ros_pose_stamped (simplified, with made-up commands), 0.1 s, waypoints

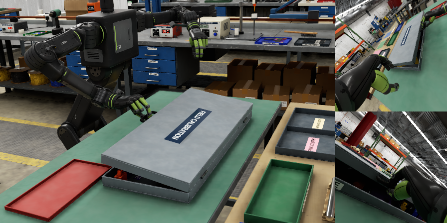R 415 -355 107, 72 0 -70, 70 0 72, 0, tips 14 37 123, 23 50 125, 6 51 124, -10 43 56, -22 42 51. L 418 154 243, 17 -19 -97, -62 74 -26, 50, tips 15 -15 124, 24 -79 125, 6 -80 125, -10 -41 66, -21 -39 59. Base. Camera 1189 -1685 679, -43 84 -34, 90 44 -5
right_pose: {position: {x: 0.4149, y: -0.3547, z: 0.1066}, orientation: {x: 0.651, y: 0.653, z: 0.275, w: 0.273}}
right_gripper: {position: 0.0000}
right_thumb: {thumb_x: 0.0137, thumb_y: 0.0367, thumb_z: 0.1234}
right_index: {index_x: 0.0235, index_y: 0.0498, index_z: 0.1250}
right_middle: {middle_x: 0.0057, middle_y: 0.0508, middle_z: 0.1241}
right_ring: {ring_x: -0.0100, ring_y: 0.0432, ring_z: 0.0557}
right_little: {little_x: -0.0218, little_y: 0.0420, little_z: 0.0508}
left_pose: {position: {x: 0.4175, y: 0.1541, z: 0.2431}, orientation: {x: -0.339, y: 0.932, z: -0.121, w: 0.045}}
left_gripper: {position: 0.0498}
left_thumb: {thumb_x: 0.0149, thumb_y: -0.0146, thumb_z: 0.1244}
left_index: {index_x: 0.0238, index_y: -0.0793, index_z: 0.1254}
left_middle: {middle_x: 0.0064, middle_y: -0.0795, middle_z: 0.1253}
left_ring: {ring_x: -0.0098, ring_y: -0.0405, ring_z: 0.0659}
left_little: {little_x: -0.0214, little_y: -0.0391, little_z: 0.0592}
base: {forward: 0.0000, left: 0.0000, turn_left: 0.000}

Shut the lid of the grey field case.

right_pose: {position: {x: 0.4060, y: -0.3546, z: 0.0776}, orientation: {x: 0.654, y: 0.656, z: 0.267, w: 0.266}}
right_gripper: {position: 0.0008}
right_thumb: {thumb_x: 0.0159, thumb_y: 0.0526, thumb_z: 0.1176}
right_index: {index_x: 0.0206, index_y: 0.0396, index_z: 0.1206}
right_middle: {middle_x: 0.0055, middle_y: 0.0477, middle_z: 0.1226}
right_ring: {ring_x: -0.0101, ring_y: 0.0435, ring_z: 0.0555}
right_little: {little_x: -0.0214, little_y: 0.0420, little_z: 0.0507}
left_pose: {position: {x: 0.4173, y: 0.1540, z: 0.2440}, orientation: {x: -0.347, y: 0.929, z: -0.120, w: 0.046}}
left_thumb: {thumb_x: 0.0151, thumb_y: -0.0158, thumb_z: 0.1244}
left_index: {index_x: 0.0237, index_y: -0.0790, index_z: 0.1255}
left_middle: {middle_x: 0.0064, middle_y: -0.0790, middle_z: 0.1252}
left_ring: {ring_x: -0.0098, ring_y: -0.0406, ring_z: 0.0656}
left_little: {little_x: -0.0210, little_y: -0.0395, little_z: 0.0584}
base: {forward: -0.0002, left: 0.0003, turn_left: 0.000}
